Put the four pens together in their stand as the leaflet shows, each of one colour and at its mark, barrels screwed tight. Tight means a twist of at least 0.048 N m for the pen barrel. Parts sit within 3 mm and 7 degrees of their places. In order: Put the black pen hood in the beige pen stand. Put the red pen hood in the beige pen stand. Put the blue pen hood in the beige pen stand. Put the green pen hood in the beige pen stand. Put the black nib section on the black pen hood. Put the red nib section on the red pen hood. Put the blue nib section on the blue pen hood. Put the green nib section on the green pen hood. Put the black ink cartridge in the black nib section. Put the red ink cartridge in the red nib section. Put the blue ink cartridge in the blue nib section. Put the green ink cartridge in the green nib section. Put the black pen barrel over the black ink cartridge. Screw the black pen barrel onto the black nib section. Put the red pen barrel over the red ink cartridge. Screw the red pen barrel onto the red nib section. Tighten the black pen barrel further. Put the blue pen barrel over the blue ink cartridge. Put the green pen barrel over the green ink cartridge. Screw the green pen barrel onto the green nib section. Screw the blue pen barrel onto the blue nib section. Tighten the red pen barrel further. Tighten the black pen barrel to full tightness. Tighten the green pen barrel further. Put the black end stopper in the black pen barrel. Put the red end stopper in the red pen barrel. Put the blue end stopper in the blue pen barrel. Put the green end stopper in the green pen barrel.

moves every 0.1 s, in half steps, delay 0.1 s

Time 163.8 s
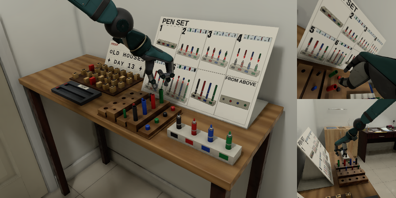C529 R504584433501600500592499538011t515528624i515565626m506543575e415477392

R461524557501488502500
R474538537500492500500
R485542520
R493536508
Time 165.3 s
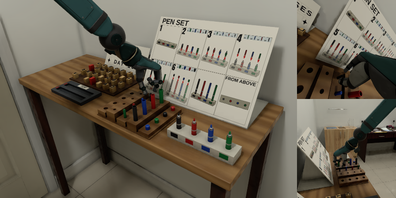C529 R496596444500600500589500545011t515528624i515565626m506543575e416481399

R502514499t500503500i500498500m500500499
R500514500t500504499i500496499m500500498
R500516500t501507498i501493498m500500497
R500516500t500497501i500503501m500500501
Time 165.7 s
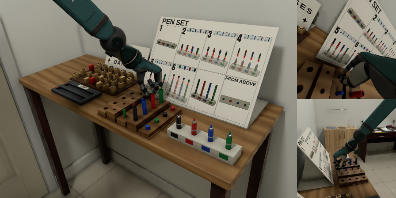C529 R497598444500600500589500545004t515533624i516561625m507543573e418483399

R500514500
R500512500t499493502i499506502
Rt499497500
Rt500499500
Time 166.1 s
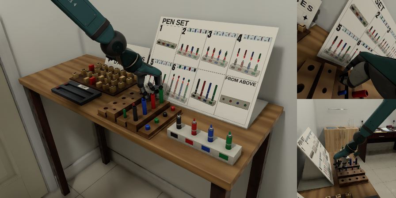C529 R497601444500600500589500545008t515530625i516563626m507543574e419484400

hold
R500500500t500505500i500493500
hold
Rt500505500i501492499
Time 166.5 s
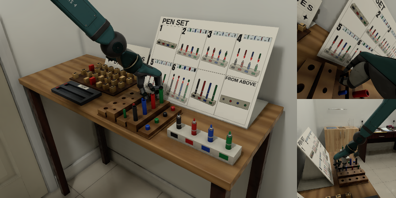C529 R497601444500600500589500545007t515531624i515563626m507543574e419484400

Rt500505500i501492499
Rt500504500
Rt500502499i500497499
Rt501506497i501494497m500500498
